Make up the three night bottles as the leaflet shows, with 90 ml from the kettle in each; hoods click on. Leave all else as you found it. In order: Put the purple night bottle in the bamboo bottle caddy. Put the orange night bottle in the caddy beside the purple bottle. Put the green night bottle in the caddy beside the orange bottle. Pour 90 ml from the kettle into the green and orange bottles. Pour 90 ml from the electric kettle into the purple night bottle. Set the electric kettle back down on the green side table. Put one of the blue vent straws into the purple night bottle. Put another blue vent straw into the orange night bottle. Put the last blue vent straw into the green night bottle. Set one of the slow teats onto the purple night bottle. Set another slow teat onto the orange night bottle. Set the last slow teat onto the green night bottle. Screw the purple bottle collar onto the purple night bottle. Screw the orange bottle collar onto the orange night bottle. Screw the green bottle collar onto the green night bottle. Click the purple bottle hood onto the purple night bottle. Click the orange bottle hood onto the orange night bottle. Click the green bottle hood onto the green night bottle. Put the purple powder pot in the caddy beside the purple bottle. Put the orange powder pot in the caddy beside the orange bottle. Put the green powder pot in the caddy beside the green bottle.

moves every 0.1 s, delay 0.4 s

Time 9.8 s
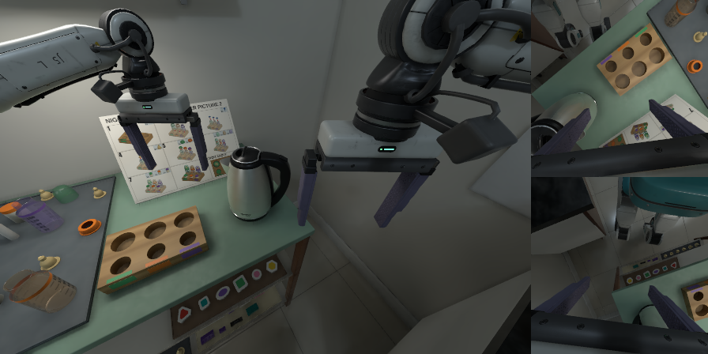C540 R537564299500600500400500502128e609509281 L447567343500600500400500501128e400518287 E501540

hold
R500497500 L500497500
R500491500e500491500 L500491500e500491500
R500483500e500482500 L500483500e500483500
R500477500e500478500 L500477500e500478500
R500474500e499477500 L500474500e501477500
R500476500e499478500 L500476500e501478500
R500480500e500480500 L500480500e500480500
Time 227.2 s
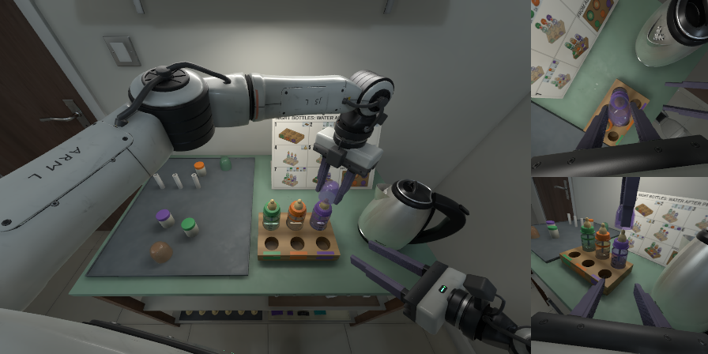C544 R568616302453547575585500553063e639542204 L547593330500600500567500426047e475523308 E512544

L500513500
L500510500500500500490
L500510500499500500490
L499507501
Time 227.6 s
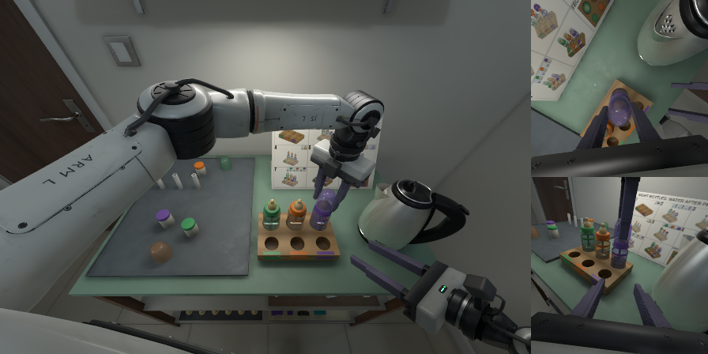C544 R568616302453547575585500553063e639542204 L547600330500600500567500426047e475527308 E512544

hold
hold
hold
hold
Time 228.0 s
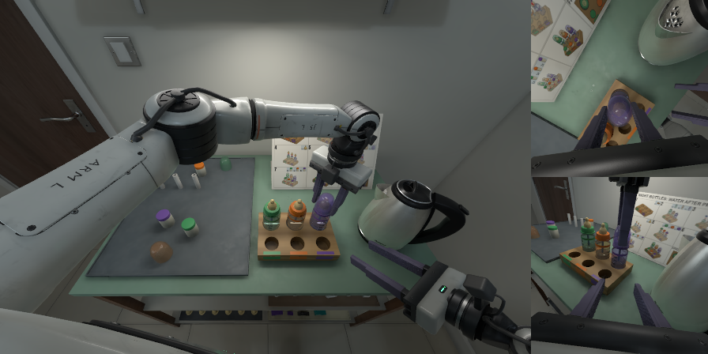C544 R568616302453547575585500553063e639542204 L547605330500600500567500426050e475529308 E512544

hold
hold
hold
hold
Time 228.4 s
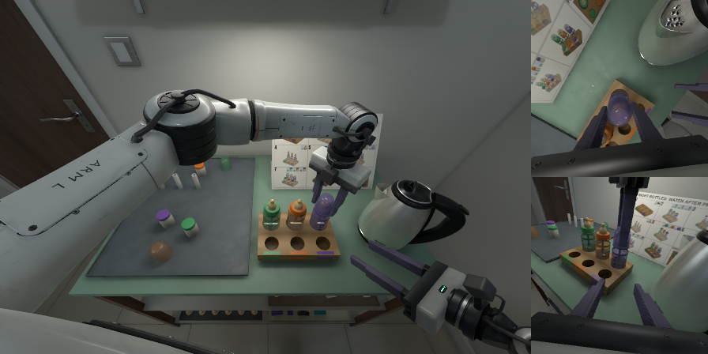C544 R568616302453547575585500553063e639542204 L547606330501600500567499425051e475530309 E512544

hold
hold
hold
hold
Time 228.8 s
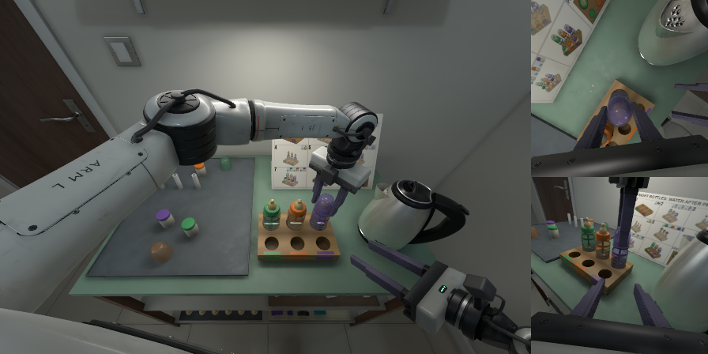C544 R568616302453547575585500553063e639542204 L547606330501600500567499425051e475530309 E512544

hold
hold
hold
hold
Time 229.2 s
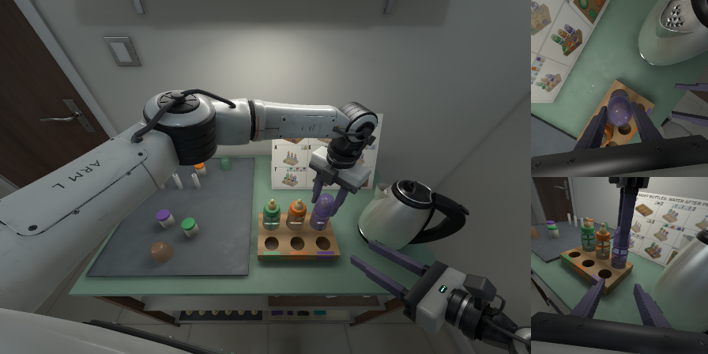C544 R568616302453547575585500553063e639542204 L547606330501600500567499426051e475530309 E512544

L499505501
L499509501
L499512501
L499515501
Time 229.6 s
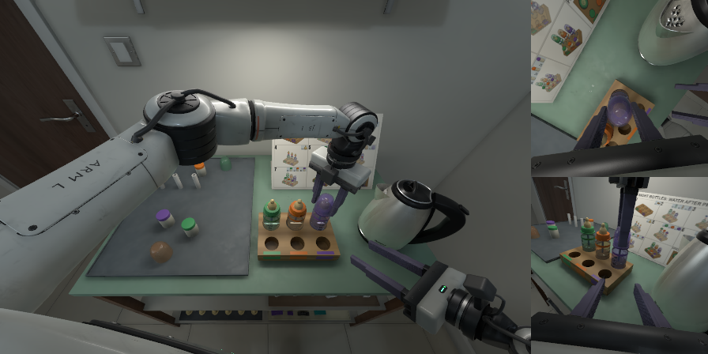C544 R568616302453547575585500553063e639542204 L547606330501600500567499426051e475530309 E512544

L499517501
L499519501
hold
L499518500
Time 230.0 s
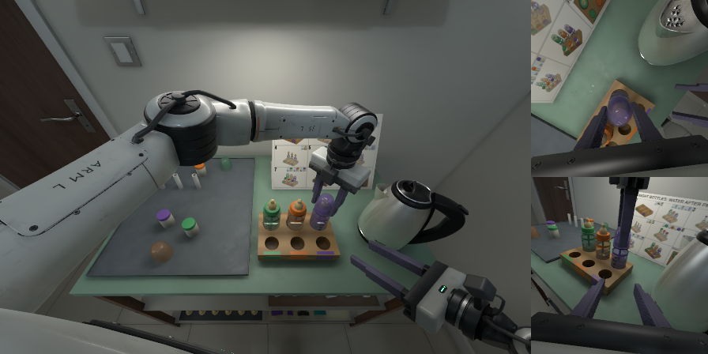C544 R568616302453547575585500553063e639542204 L547606331501600500567499426051e475530309 E512544

R501501502 L499513500
L499508501
L499503501
L499499500500500501500
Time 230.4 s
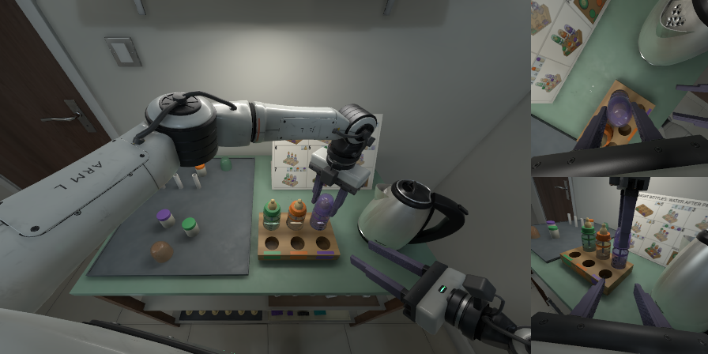C544 R568616302453547575585500553063e639542205 L547606331501600500567500426052e476531309 E512544

L499496500
L499494500
hold
hold
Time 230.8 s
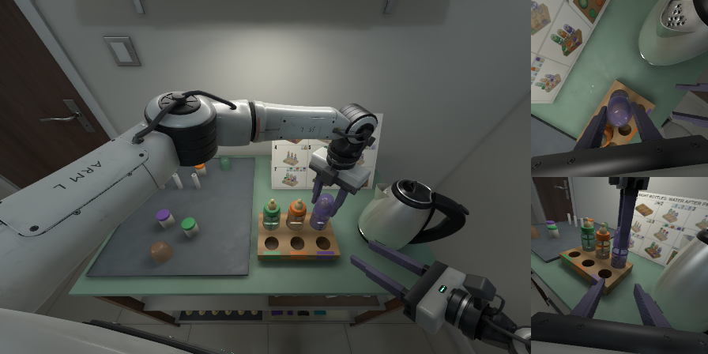C544 R568616302453547575585500553063e639542204 L547606330501600500567500426052e475530309 E512544

hold
hold
hold
hold
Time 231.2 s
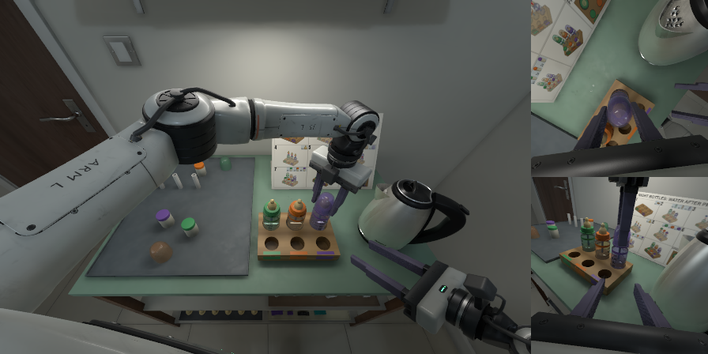C544 R568616302453547575585500553063e639542204 L547605330500600500567500426052e475529308 E512544

hold
hold
hold
hold
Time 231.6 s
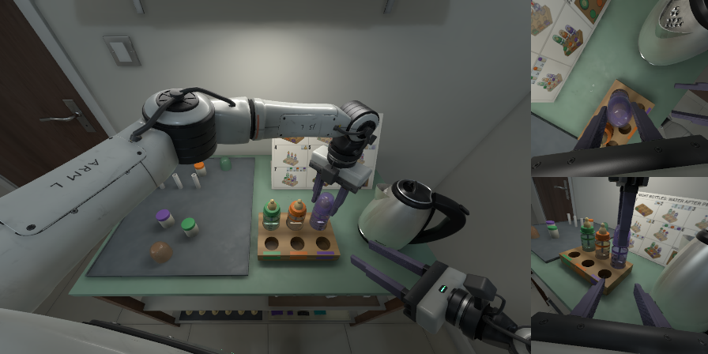C544 R568616302453547575585500553063e639542204 L547605330500600500567500426052e475529308 E512544

hold
L500502500
L500504500
L500504500
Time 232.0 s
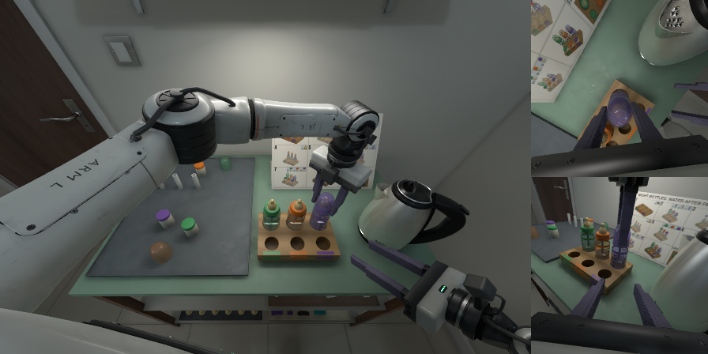C544 R568616302453547575585500553063e639542204 L547605330500600500567500426052e475529308 E512544

L500502500
hold
hold
hold
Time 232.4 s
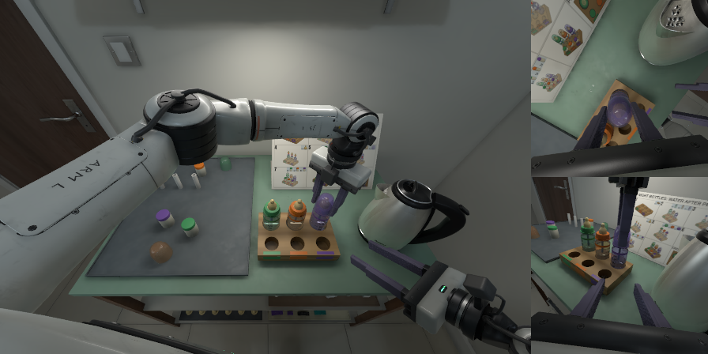C544 R568616302453547575585500553063e639542204 L547606330500600500567500426052e475530308 E512544

hold
L499501500
hold
L500501500
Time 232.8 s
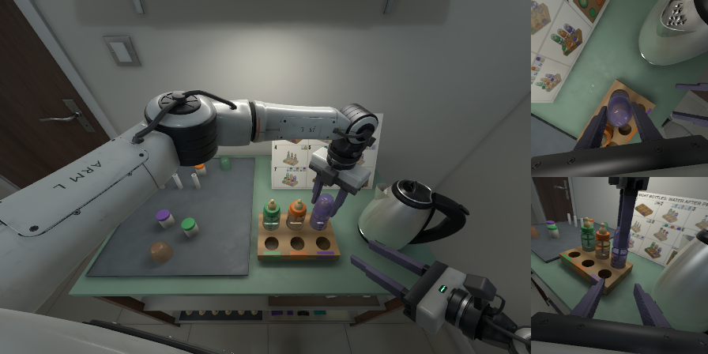C544 R568616302453547575585500553063e639542204 L547606330500600500567500426052e475530308 E512544

L500501500
hold
hold
hold
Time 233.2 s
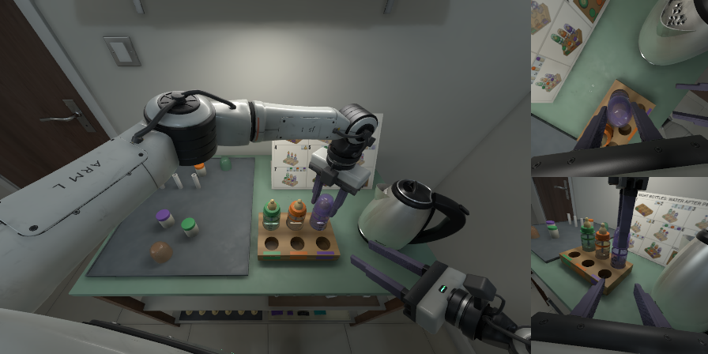C544 R568616302453547575585500553063e639542204 L547606330500600500567500426052e475530309 E512544

hold
hold
hold
hold
